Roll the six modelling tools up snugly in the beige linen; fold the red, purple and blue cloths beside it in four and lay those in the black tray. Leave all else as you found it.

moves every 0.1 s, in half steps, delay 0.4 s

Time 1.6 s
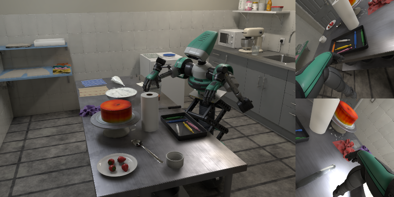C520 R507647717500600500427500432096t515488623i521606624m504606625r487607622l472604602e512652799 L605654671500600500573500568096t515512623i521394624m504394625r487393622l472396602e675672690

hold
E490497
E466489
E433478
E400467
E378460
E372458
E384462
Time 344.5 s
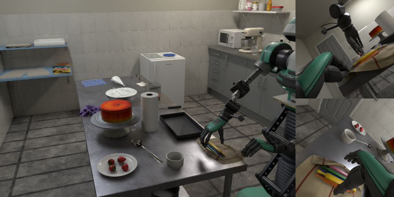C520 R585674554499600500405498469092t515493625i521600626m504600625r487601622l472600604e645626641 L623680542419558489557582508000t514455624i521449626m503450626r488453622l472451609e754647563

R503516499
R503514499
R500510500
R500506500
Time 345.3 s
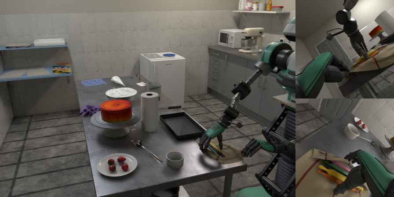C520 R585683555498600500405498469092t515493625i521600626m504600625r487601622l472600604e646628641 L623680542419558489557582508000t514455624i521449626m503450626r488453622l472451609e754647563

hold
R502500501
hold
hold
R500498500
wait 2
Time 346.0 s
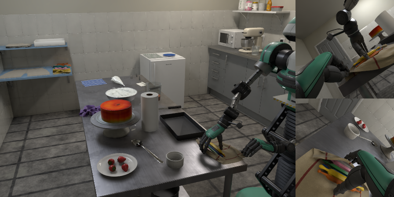C520 R585683555498600500405498469092t515493625i521600626m504600625r487601622l472600604e647628641 L623680542419558489557582508000t514455624i521449626m503450626r488453622l472451609e754647563

hold
Rt500502500i500498500m500497500r500497500l500502499
Rt500504500i500496500m500495500r500495500l500497501
Rm500495500l500495503
Rt500504500i500497500m500495500r500495500
Rt500504500i500497500l500496502
Rt500504500l500499501
Rt500501500i500501500r500496500l500496502
Rt500506501i500498500m500497500r500495500l500495502
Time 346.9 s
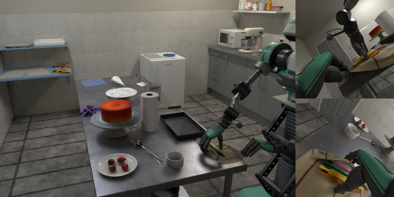C520 R585683555498600500405498469083t515497625i521596626m504595625r487596622l472597606e646628641 L623680542419558489557582508000t514455624i521449626m503450626r488453622l472451609e754647563

Rt500499500i500502500m500499500r500499500l500499500
Rt500504500i500498500m500499500r500498500l500499500
Rt500509500i500496500m500498500
Rt501513500i500493500m500497500l500501500
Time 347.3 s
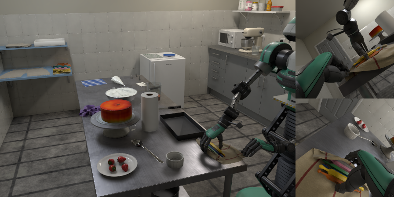C520 R585683555498600500405498469078t515501625i521594626m504593625r488592622l472593608e646628641 L623680542419558489557582508000t514455624i521449626m503450626r488453622l472451609e754647563

Rt500508500i500496500r500498500l500501500
Rt500510500i500494501m500495500r500496500l499500500
R497500501501500498500t500511499i500493500m500494500l500498500
R494500500r500496500
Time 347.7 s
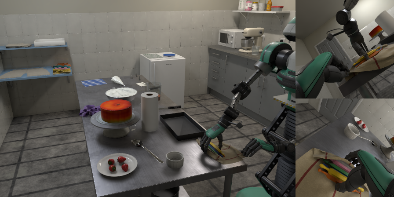C520 R585683555498600500405498469071t515506625i521592626m504591625r488590622l473588609e646628641 L623680542419558489557582508000t514455624i521449626m503450626r488453622l472451609e754647563

R491500497t500512500
R493498495t500514499i500493500m500494499r500495500l500498500
R494498498
Ri500493500
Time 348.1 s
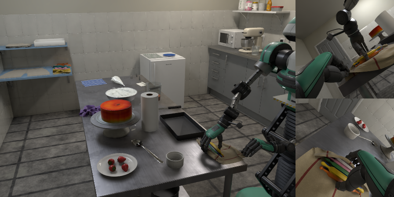C520 R585683556499600500405499469067t516507625i521589626m504589625r487588622l473587609e646628640 L623680542419558489557582508000t514455624i521449626m503450626r488453622l472451609e754647563

Ri500493500
Ri500493500m500494500r500496500l500499500
Rt500515499i500493500
Rr500496500
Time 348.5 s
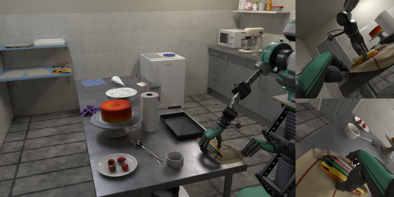C520 R583683555499600500405499469066t516507625i521588626m504588625r487587622l473585609e646627639 L623680541419558489557582508000t514455624i521449626m503450626r488453622l472451609e754647563

Ri500493500r500496500
Rt499516499
Rr500496500
hold
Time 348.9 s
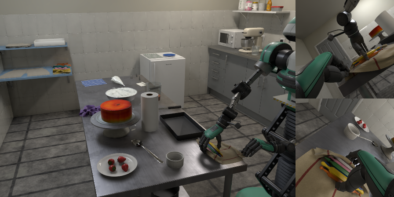C520 R583683555499600500405499469066t516506625i521588625m504587625r487586622l473584609e646627639 L623680542419558489557582508000t514455624i521449626m503450626r488453622l472451609e754647563

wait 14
Rt499506500i500498500m500497500
Rt499502500i501500500m500498500
hold
hold
Rt499504500i500499500
hold
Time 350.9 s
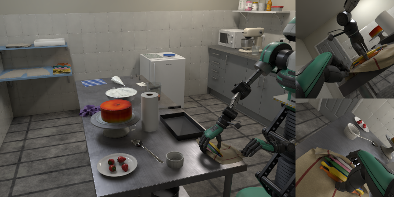C520 R583683555499600500405499469067t516506624i521588625m504587625r487586622l473584609e646627639 L623680542419558489557582508000t514455624i521449626m503450626r488453622l472451609e754647563

hold
hold
hold
hold
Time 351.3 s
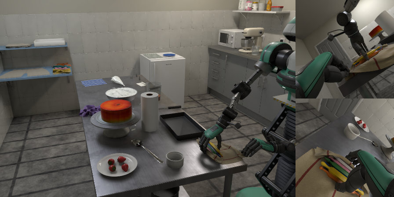C520 R583683555499600500405499469068t516504624i521588625m504587625r487585622l473584609e646627639 L623680542419558489557582508000t514455624i521449626m503450626r488453622l472451609e754647563

hold
hold
hold
hold
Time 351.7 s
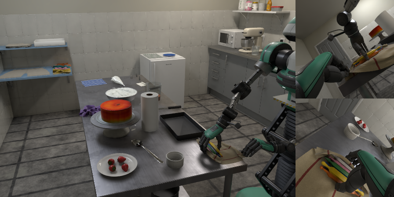C520 R583683555499600500405499469068t516504624i521588625m504587625r487585622l473584609e646627639 L623680542419558489557582508000t514455624i521449626m503450626r488453622l472451609e754647563

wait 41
R500498500501500498500
R500498500501500496500
R499498497502500494500
R499498497503500492500
R498496499503500491500
R498494499501500490500
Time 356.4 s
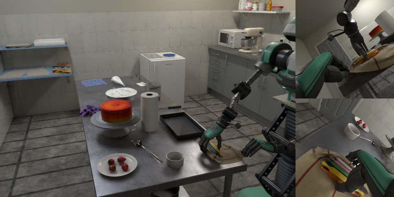C520 R583683555500600500405500469068t516504624i521588625m504587625r487585622l473584609e646627639 L623680542419558489557582508000t514455624i521449626m503450626r488453622l472451609e754647563

R496494499503500492500
R498496499503500492500
R499498497503500491500
R497496497503498491500
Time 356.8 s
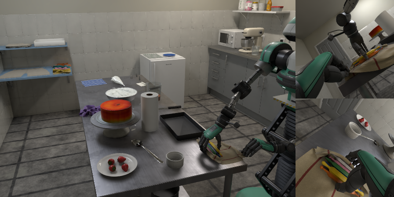C520 R583682555506600502405506469068t516504624i521588625m504587625r487584622l473584609e645625636 L623680542419558489557582508000t514455624i521449626m503450626r488453622l472451609e754647563

R496496499503500492500
R498498499503500492500
R498498499503500492500
R498498499502500494500
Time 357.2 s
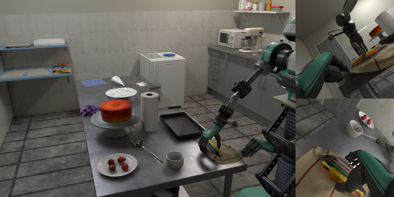C520 R583682554512599504406513469068t516504624i521588625m504587625r487584622l473584609e644622633 L623680542419558489557582508000t514455624i521449626m503450626r488453622l472451609e754647563

hold
hold
Rt500503500m500499500r500499500l500499500
Ri500499500m500498500r500498500
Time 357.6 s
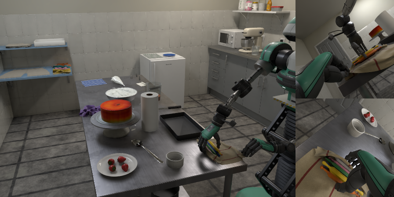C520 R583681554518598506407518469068t516505624i521588625m504587625r487583622l473584609e644620630 L623680542419558489557582508000t514455624i521449626m503450626r488453622l472451609e754647563

Rt500504500i500495500m500495500r500497500l500498500
Rt499505500m500495500r500498500
Ri500495500m500496500
Rt500501500i500499500m500499500r500498500l500498500
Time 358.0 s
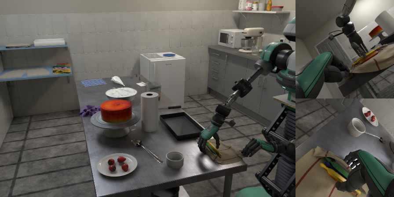C520 R583681554518598506407519469062t515509624i521587625m504585625r487582622l473583609e644620630 L623680542419558489557582508000t514455624i521449626m503450626r488453622l472451609e754647563

Rt500502500i500499500m500499500r500496500l500496500
Ri500499500
hold
Rt500502500m500499500r500498500l500499500
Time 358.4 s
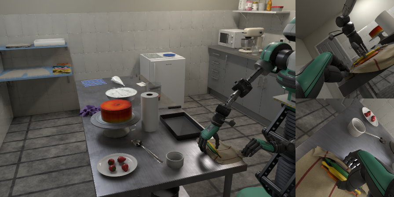C520 R583681554518598506407519469053t515513624i521582625m504580625r487580622l473582609e644620630 L623680542419558489557582508000t514455624i521449626m503450626r488453622l472451609e754647563

Ri500498500
Rl500499500
Rt500501500i500497500r500505500l500504500
hold
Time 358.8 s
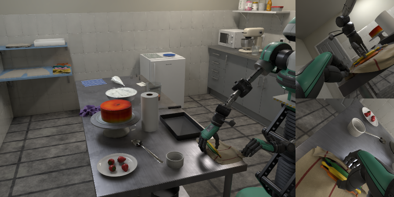C520 R583681554518598506407519469052t515514624i521582625m504580625r487576622l473578609e644620630 L623680542419558489557582508000t514455624i521449626m503450626r488453622l472451609e754647563

Ri500497500
hold
hold
hold
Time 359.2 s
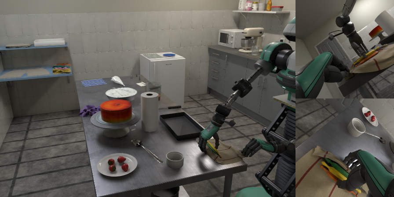C520 R583681554518598506407519469051t515514625i521580626m504579625r487579622l473581609e644620630 L623680542419558489557582508000t514455624i521449626m503450626r488453622l472451609e754647563

hold
hold
hold
hold
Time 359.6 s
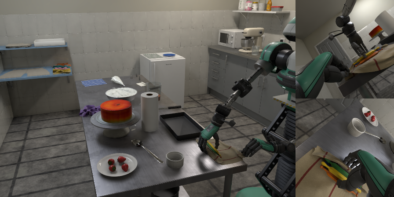C520 R583681554518598506407519469050t515514625i521579626m504579625r487580622l473581609e644620630 L623680542419558489557582508000t514455624i521449626m503450626r488453622l472451609e754647563

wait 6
Ri499498499
hold
hold
Rt501501499i500499500
hold
hold
Ri501499500
hold
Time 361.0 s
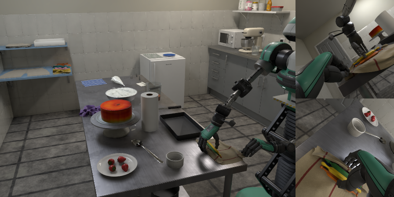C520 R583681554518598506407519469050t515514625i520579625m504579625r487580622l473581609e644620630 L623680542419558489557582508000t514455624i521449626m503450626r488453622l472451609e754647563

Rt500500501
Ri500500501
hold
hold
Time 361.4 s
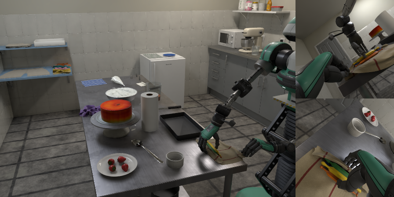C520 R583681554518598506407519469050t516514624i521579625m504579625r487580622l473581609e644620630 L623680542419558489557582508000t514455624i521449626m503450626r488453622l472451609e754647563

hold
hold
hold
hold
